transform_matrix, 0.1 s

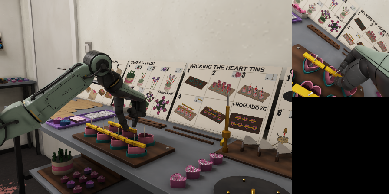R 533 -78 67, 6 0 -100, 100 -2 6, 7, tips 20 37 149, 21 76 150, 8 52 87, -13 48 79. Base. Camera -26 -736 329, 68 71 -19, 72 -70 0
matrix: 0.016 0.998 0.060 0.533 1.000 -0.016 -0.004 -0.078 -0.003 0.061 -0.998 0.067; gripper: 0.007; thumb: 0.020 0.037 0.149; index: 0.021 0.076 0.150; middle: 0.008 0.052 0.087; ring: -0.013 0.048 0.079
base: 0.000 0.000 0.000

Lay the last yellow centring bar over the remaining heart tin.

matrix: 0.018 0.998 0.061 0.534 1.000 -0.018 -0.004 -0.078 -0.003 0.061 -0.998 0.088; gripper: 0.008; index: 0.021 0.075 0.150; middle: 0.008 0.052 0.089
